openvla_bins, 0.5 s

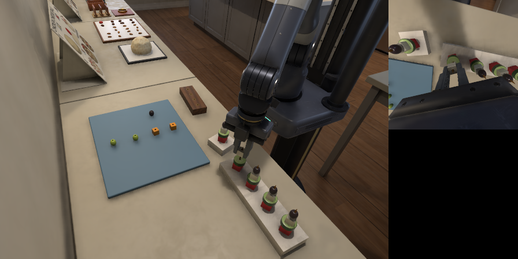R 133 61 674, -4 75 66, 81 42 -41, 19. Base. Camera 590, 5 -75 -66

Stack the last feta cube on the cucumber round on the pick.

128 135 134 128 128 128 36 128 128 128
